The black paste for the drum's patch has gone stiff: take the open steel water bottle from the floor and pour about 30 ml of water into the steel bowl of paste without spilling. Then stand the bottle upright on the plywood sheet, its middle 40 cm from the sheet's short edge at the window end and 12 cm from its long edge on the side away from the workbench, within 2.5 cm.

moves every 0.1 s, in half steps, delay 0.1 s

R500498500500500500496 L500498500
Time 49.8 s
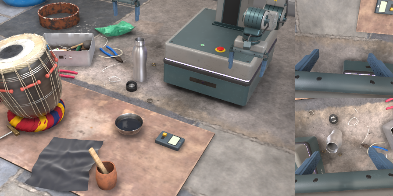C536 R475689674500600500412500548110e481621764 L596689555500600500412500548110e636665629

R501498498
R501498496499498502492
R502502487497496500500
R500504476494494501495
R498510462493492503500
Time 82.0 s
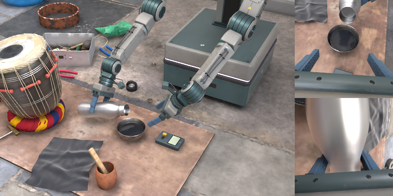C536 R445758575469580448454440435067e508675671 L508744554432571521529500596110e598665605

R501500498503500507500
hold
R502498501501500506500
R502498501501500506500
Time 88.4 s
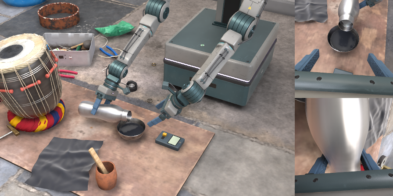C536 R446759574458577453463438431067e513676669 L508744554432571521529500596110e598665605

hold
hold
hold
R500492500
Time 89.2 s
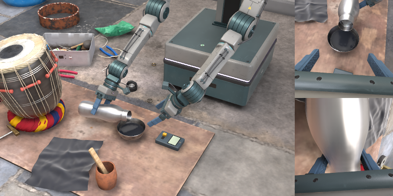C536 R446759574457577453464437431067e513676669 L508744554432571521529500596110e598665605

hold
hold
hold
hold
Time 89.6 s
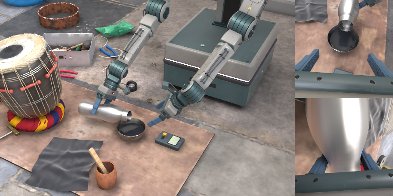C536 R446759574457577453464437431067e513676669 L508744554432571521529500596110e598665605

R502492501
hold
hold
hold
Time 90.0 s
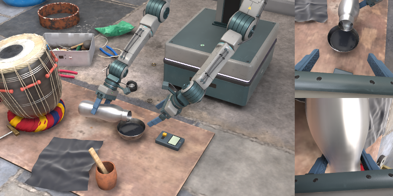C536 R446758574457577453464437431067e513676669 L508744554432571521529500596110e598665605

hold
R500492500500500503500
hold
hold
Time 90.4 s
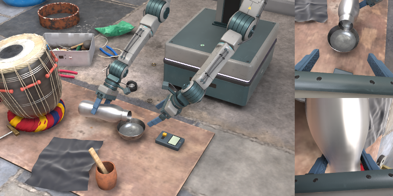C536 R446758574456577453464437431067e513676669 L508744554432571521529500596110e598665605

R502492501
hold
hold
hold
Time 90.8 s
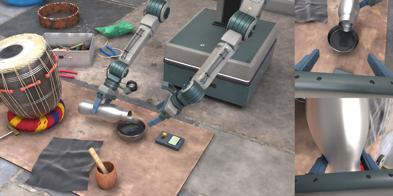C536 R446758574456577453464437431067e513676669 L508744554432571521529500596110e598665605

hold
hold
hold
hold
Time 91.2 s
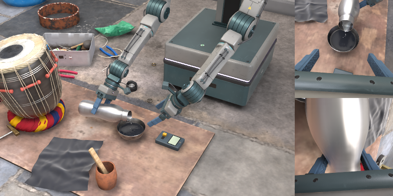C536 R446758574456577453464437431067e513676669 L508744554432571521529500596110e598665605

hold
hold
hold
hold
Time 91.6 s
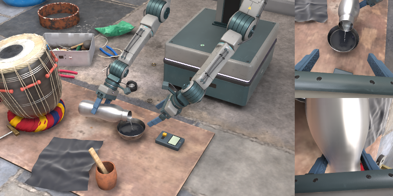C536 R446758574456577453464437431067e513676669 L508744554432571521529500596110e598665605

hold
hold
hold
hold
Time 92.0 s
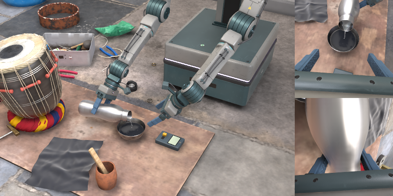C536 R446758574456577453464437431067e513676669 L508744554432571521529500596110e598665605

hold
hold
hold
hold
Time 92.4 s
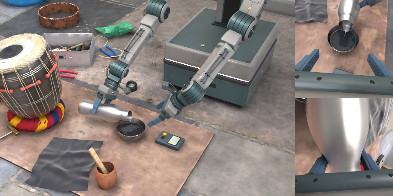C536 R446758574456577453464437431067e513676669 L508744554432571521529500596110e598665605

hold
hold
hold
hold
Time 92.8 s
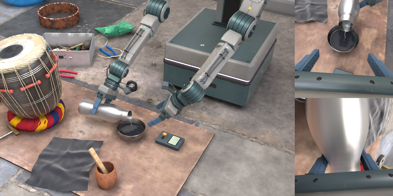C536 R446758574456577453464437431067e513676669 L508744554432571521529500596110e598665605

hold
hold
hold
hold
